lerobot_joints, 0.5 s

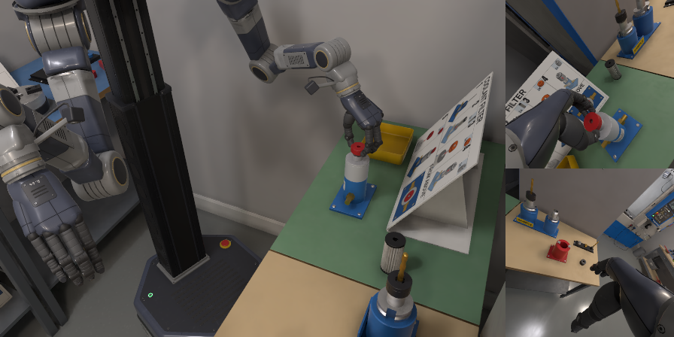R joints 24 37 18 109 14 -115 -32, 442 -392 330, 0 0 -100, 100 0 0, 96, tips 15 -12 123, 21 106 124, 4 106 125, -13 107 122, -28 104 102. L joints 82 26 -78 107 24 -74 6, 466 288 177, 0 -1 -100, -100 -1 0, 30, tips 14 -25 124, 25 -69 125, 6 -69 125, -10 -42 56, -21 -41 52. Torso joints 714. Base. Camera 992 -455 838, -62 47 -63, 65 75 -7
{"right_j1.pos": 24.2, "right_j2.pos": 37.4, "right_j3.pos": 17.9, "right_j4.pos": 108.9, "right_j5.pos": 14.1, "right_j6.pos": -115.5, "right_j7.pos": -31.8, "right_grip.pos": 100, "right_thumb_x.pos": 15.0, "right_thumb_y.pos": -11.9, "right_thumb_z.pos": 123.1, "right_index_x.pos": 21.1, "right_index_y.pos": 105.6, "right_index_z.pos": 124.2, "right_middle_x.pos": 4.0, "right_middle_y.pos": 106.2, "right_middle_z.pos": 125.3, "right_ring_x.pos": -12.5, "right_ring_y.pos": 106.7, "right_ring_z.pos": 121.6, "right_little_x.pos": -28.1, "right_little_y.pos": 104.4, "right_little_z.pos": 102.2, "left_j1.pos": 81.8, "left_j2.pos": 26.0, "left_j3.pos": -78.4, "left_j4.pos": 107.2, "left_j5.pos": 24.0, "left_j6.pos": -73.8, "left_j7.pos": 5.8, "left_grip.pos": 31, "left_thumb_x.pos": 14.4, "left_thumb_y.pos": -24.6, "left_thumb_z.pos": 124.0, "left_index_x.pos": 24.8, "left_index_y.pos": -69.5, "left_index_z.pos": 125.1, "left_middle_x.pos": 5.9, "left_middle_y.pos": -69.0, "left_middle_z.pos": 124.8, "left_ring_x.pos": -10.3, "left_ring_y.pos": -41.7, "left_ring_z.pos": 56.5, "left_little_x.pos": -21.5, "left_little_y.pos": -40.6, "left_little_z.pos": 51.6, "t1.pos": 714.4, "forward.pos": 0.0, "left.pos": 0.0, "turn_left.pos": 0.0}

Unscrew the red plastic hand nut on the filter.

{"right_j1.pos": 24.2, "right_j2.pos": 37.4, "right_j3.pos": 17.9, "right_j4.pos": 108.9, "right_j5.pos": 14.1, "right_j6.pos": -115.5, "right_j7.pos": -31.8, "right_grip.pos": 100, "right_thumb_x.pos": 14.9, "right_thumb_y.pos": -11.9, "right_thumb_z.pos": 123.1, "right_index_x.pos": 21.1, "right_index_y.pos": 105.6, "right_index_z.pos": 124.3, "right_middle_x.pos": 3.9, "right_middle_y.pos": 106.2, "right_middle_z.pos": 125.3, "right_ring_x.pos": -12.6, "right_ring_y.pos": 106.7, "right_ring_z.pos": 121.6, "right_little_x.pos": -28.2, "right_little_y.pos": 104.3, "right_little_z.pos": 102.2, "left_j1.pos": 50.2, "left_j2.pos": 25.0, "left_j3.pos": -65.5, "left_j4.pos": 102.5, "left_j5.pos": -12.6, "left_j6.pos": -101.4, "left_j7.pos": 69.4, "left_grip.pos": 16, "left_thumb_x.pos": 17.3, "left_thumb_y.pos": -44.2, "left_thumb_z.pos": 118.8, "left_index_x.pos": 22.8, "left_index_y.pos": -58.2, "left_index_z.pos": 122.2, "left_middle_x.pos": 5.8, "left_middle_y.pos": -59.1, "left_middle_z.pos": 121.6, "left_ring_x.pos": -10.2, "left_ring_y.pos": -42.6, "left_ring_z.pos": 55.7, "left_little_x.pos": -21.4, "left_little_y.pos": -41.4, "left_little_z.pos": 50.8, "t1.pos": 714.3, "forward.pos": 0.0, "left.pos": -0.1, "turn_left.pos": 0.0}
